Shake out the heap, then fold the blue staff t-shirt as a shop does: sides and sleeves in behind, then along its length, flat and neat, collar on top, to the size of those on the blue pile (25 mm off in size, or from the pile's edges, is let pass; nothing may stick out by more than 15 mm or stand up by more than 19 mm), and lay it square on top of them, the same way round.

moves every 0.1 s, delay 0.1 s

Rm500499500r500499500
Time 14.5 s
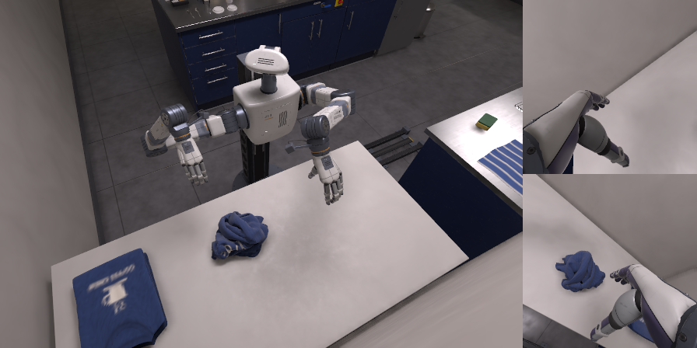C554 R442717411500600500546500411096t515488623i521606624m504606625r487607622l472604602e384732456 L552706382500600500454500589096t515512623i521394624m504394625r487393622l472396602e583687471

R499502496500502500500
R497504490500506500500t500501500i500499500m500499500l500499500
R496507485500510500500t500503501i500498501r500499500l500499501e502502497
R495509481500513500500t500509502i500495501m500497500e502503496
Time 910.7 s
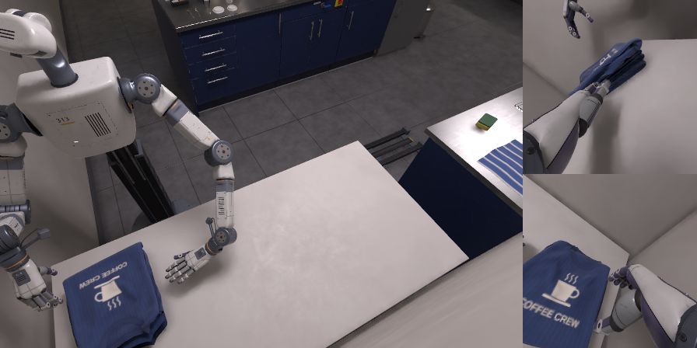C554 R339734307504600508546505411083t514498625i521596626m504596626r488596622l473596606e276730371 L430792341471594483581534548029t556396574i527357597m504347602r482355597l460376584e460714428

L502500484500492500500
L501500483500492500500e497499493
L500500483500492500500
L498500482500494499500
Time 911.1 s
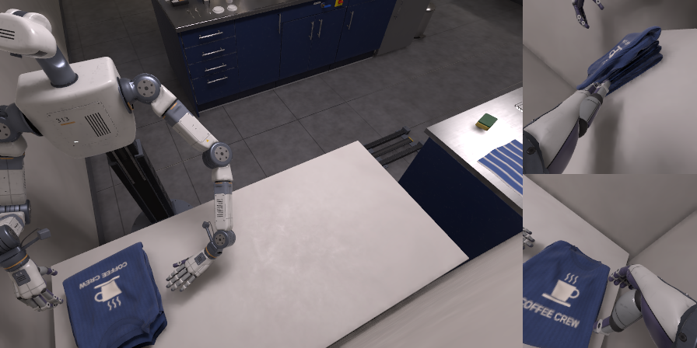C554 R339734307504600508546505411083t514498625i521596626m504596626r488596622l473596606e276730371 L431792335473594480575534557029t556396574i527357597m504347602r482355597l460376584e458715425

L496500482
L494500483m500500499
L494500486
L496499491
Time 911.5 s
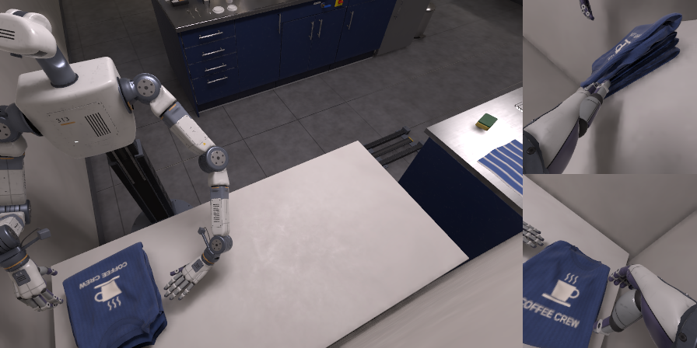C554 R339734307504600508546505411083t514498625i521596626m504596626r488596622l473596606e276731371 L429792328474594479573533560029t556396574i527357597m504347602r482355597l460376584e455715420

Lm500499500
hold
hold
L499501500
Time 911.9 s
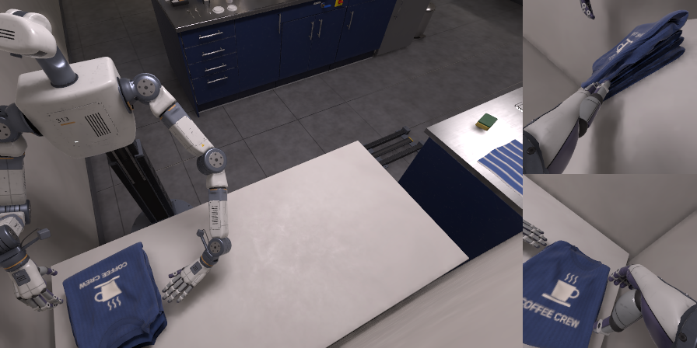C554 R339734307504600508546505411083t514498625i521596626m504596626r488596622l473596606e276731371 L429792326474594479573533560030t556396574i527357597m504346602r482355597l460376584e454715418

L497501499499500501500
L495501498
L494500498
L494500497
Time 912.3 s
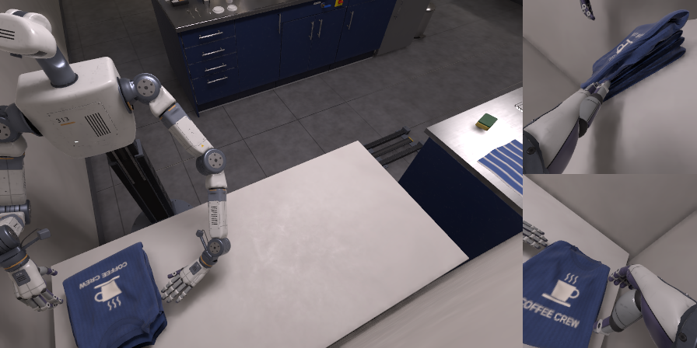C554 R339734307504600508546505411083t514498625i521596626m504596626r488596622l473596606e276731371 L427792326473594478572535560030t556396574i527357597m504346602r482355597l460376584e453715418

L494500497
L495500497
L495500497
L494500497
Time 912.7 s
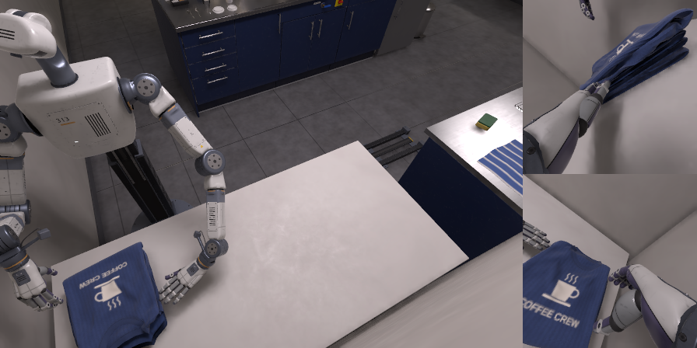C554 R339734307504600508546505411083t514498625i521596626m504596626r488596622l473596606e276731371 L425792324473594478572535560030t556396574i527357597m504346602r482355597l460376584e452716417

L494500497
L495500497
L495500497
L495500497
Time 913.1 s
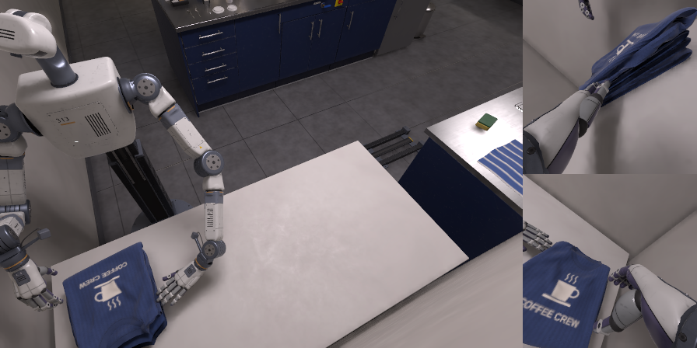C554 R339734307504600508546505411083t514498625i521596626m504596626r488596622l473596606e276731371 L423792323473594478572535560030t556396574i527357597m504346602r482355597l460376584e451716416

L494500497
L494500497m500501500
L494500497
L495500497
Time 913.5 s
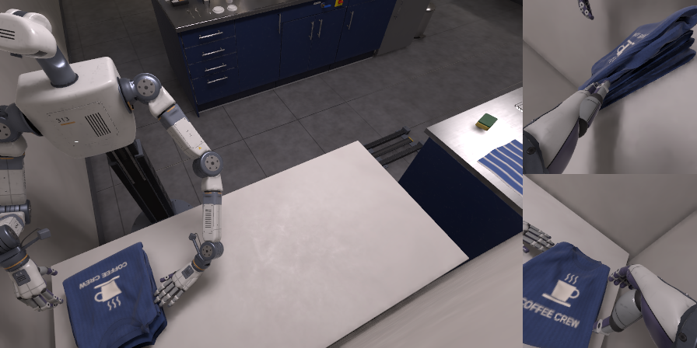C554 R339734307504600508546505411083t514498625i521596626m504596626r488596622l473596606e276731371 L421792322473594478572535560029t556396574i527357597m504347602r482355597l460376584e450716415

L496501498
L498501499
hold
hold
